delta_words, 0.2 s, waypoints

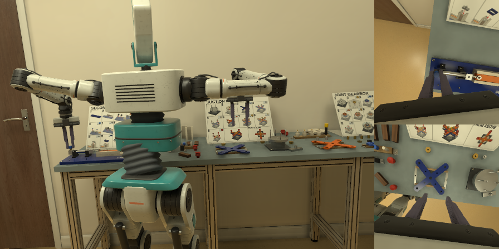R 266 266 1397, 0 100 0, 100 0 -1, 60. L -676 355 1458, 0 100 0, 96 0 29, 18. Base. Camera 434, -1 18 98, 100 5 0

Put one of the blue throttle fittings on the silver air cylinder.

R right 0 L right 0 ccw 1 open 14 B500500500
